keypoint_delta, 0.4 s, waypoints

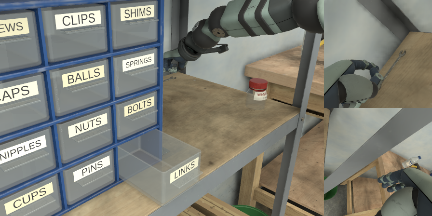R 426 116 735, 0 100 0, -1 0 100, 81, tips 13 -10 103, 18 89 104, 3 90 105, -11 90 102. L 37 304 904, -13 98 17, 62 21 -76, 0, tips 28 -65 79, 24 -92 102, 4 -34 53, -8 -32 49. Camera 339, 0 40 91, 100 -1 0

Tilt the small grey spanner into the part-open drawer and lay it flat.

R500500500500500500500500500 L490504525498500499497500498t500500500i500500500m500500500r500500500
